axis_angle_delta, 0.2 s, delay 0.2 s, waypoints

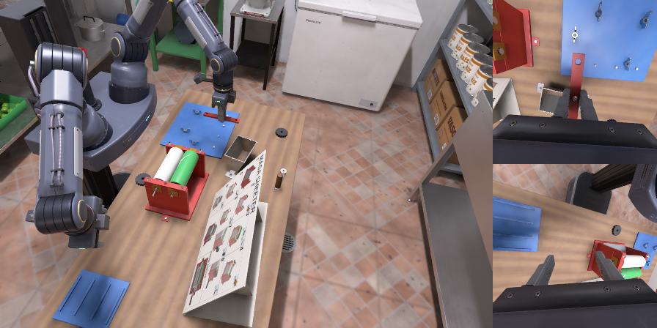R 354 -492 205, -15 40 -91, -31 85 42, 72. L 484 72 172, 0 0 -100, -5 100 0, 17. Base. Camera 766 -819 933, -13 67 -73, 96 27 8

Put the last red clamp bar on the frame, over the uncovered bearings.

right position: 0.0 0.0 0.1; rotation: -0.79 -0.27 -0.55 0.4
left position: -2.5 -5.9 1.0; rotation: -0.33 -0.43 0.84 0.5; gripper: 0.0
base: 0.0 0.0 0.0
